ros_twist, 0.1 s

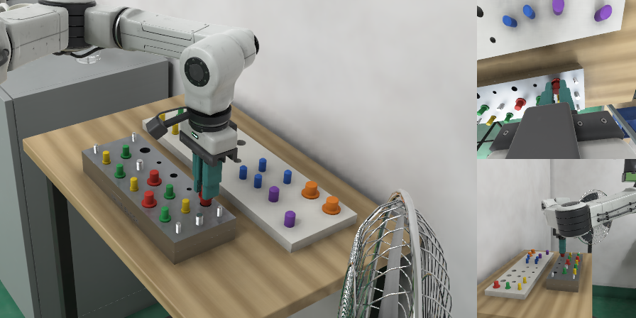R 689 -80 878, 0 0 -100, 0 -100 0, 15. Base. Camera 120 -882 1560, 52 66 -54, 80 -59 5

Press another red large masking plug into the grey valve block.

twist: {linear: {x: 0.001, y: 0.000, z: -0.034}, angular: {x: 0.00, y: 0.00, z: 0.00}}
gripper: {position: 0.000}
cmd_vel: {linear: {x: 0.000, y: 0.000}, angular: {z: 0.00}}
